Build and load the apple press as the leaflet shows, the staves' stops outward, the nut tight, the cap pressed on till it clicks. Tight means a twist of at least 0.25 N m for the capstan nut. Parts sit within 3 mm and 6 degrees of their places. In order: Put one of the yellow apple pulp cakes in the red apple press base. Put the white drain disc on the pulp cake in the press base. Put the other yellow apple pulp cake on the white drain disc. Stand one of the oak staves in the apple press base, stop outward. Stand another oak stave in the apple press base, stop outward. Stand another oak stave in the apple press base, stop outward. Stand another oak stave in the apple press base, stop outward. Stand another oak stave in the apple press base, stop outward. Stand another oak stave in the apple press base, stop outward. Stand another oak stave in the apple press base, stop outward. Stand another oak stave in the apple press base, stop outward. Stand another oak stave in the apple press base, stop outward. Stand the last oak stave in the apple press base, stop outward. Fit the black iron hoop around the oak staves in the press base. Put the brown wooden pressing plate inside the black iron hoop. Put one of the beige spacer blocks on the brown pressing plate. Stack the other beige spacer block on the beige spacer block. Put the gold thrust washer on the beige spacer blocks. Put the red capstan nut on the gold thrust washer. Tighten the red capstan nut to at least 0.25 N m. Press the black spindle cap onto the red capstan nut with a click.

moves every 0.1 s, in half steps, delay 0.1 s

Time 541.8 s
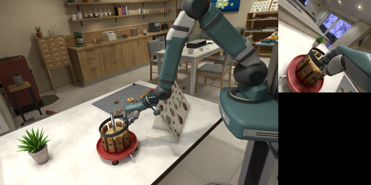C524 R474617420466594504407466512000t514542623i523553625m504554625e550495415

R500502500499500504500
R501506499499500507500
R501510499499500510500
R501512499499502513500
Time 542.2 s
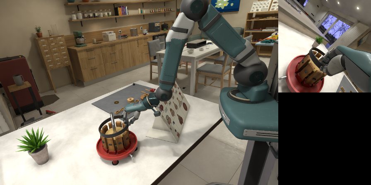C524 R474618420463593504408463512000t514542623i523553625m504554625e549496415

R500512500499502513500
R500512500499502513500
R501510499499500513500
R501510499501500511500
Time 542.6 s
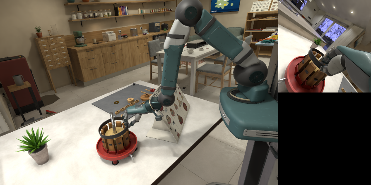C524 R474621420456589504411455513000t514542623i523553625m504554625e544500415

R501512499501500508500
R501514501
R501516501
R500514500
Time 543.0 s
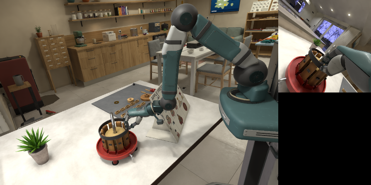C524 R474624420452588504413452513000t514542623i523553625m504554625e540505416

R500508500m500482488
hold
hold
hold
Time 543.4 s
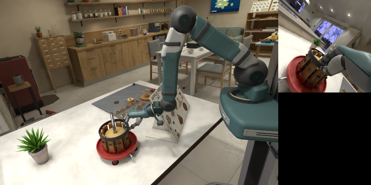C524 R474625420451587504414451513000t514542623i523553625m507554625e539506416

hold
R501506499t500512495i499491496m499491495
Rt499500500i500500501m500499500
R500506497499500499500t500498500i500502500m500502500
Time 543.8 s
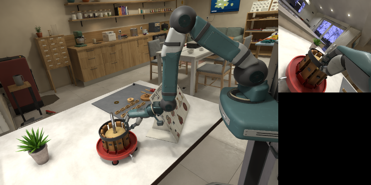C524 R474625420451587504414451513000t515541623i523554625m507555625e539506416

Rt500496500i500503499m500503499
Rt500491500i500510500m500508499
Rt501489501i500512500m500509500
Rt501492501i500507500m499507501
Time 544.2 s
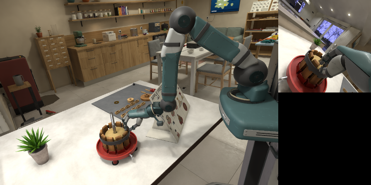C524 R474626420452587504414452514011t514534623i523561626m507561625e539506416

Rt501497501m499502501
R503490500
R504474501m500499500
R507450501
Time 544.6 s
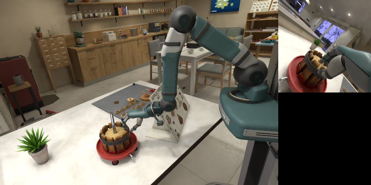C524 R474623420452587504414452514021t515529624i523565625m506565626e540504416

R511428499
R510408498
R506392500
R501390501
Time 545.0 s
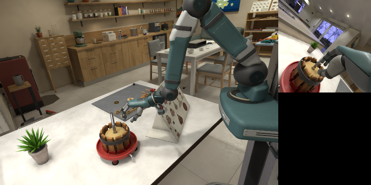C524 R476608420452587504414452514021t515529625i523565625m506565625e551494415

R500400500
R500422500
R500444500
R499466501
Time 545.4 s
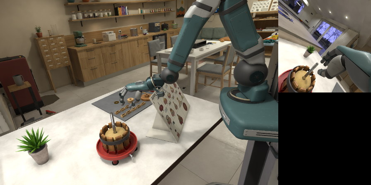C524 R476589420452587504414452514021t515529625i523565625m506565625e570482412

R497484500
hold
hold
hold
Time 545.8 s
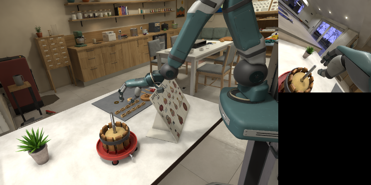C524 R476586420452588504413452514021t515529625i523565625m506565625e575480412

B501500498
B503500490
B506500479
R500500503 B509500468
B512500458
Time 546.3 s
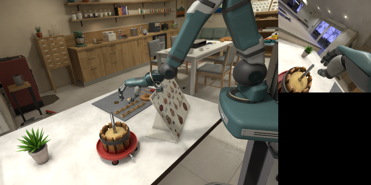C524 R475586424452587505414452516021t515529625i523565625m506565625e574480413

R500500503 B515499448
B517499440
B519499434
R499500501500500500500 B521499428
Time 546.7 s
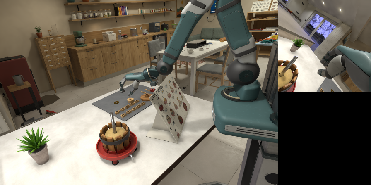C524 R474586447453587512417452528021t515529625i523565625m506565625e570480422

R501500501 B522498422
B523498419
B524498419
B524498419
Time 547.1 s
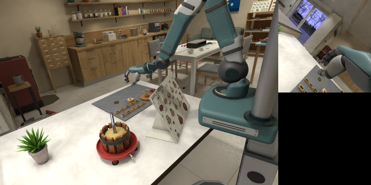C524 R479586481457588523426452546021t515529625i523565625m506565625e567480435

B523498421
B522498424
B521498428
B519499435
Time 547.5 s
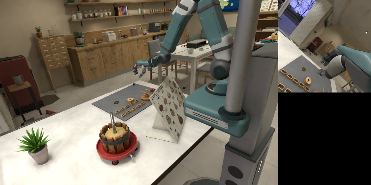C524 R492586516464588532438452562021t515529625i523565625m506565625e566480450

R500500500 B517499443
B515499450
B512499459
B509499470
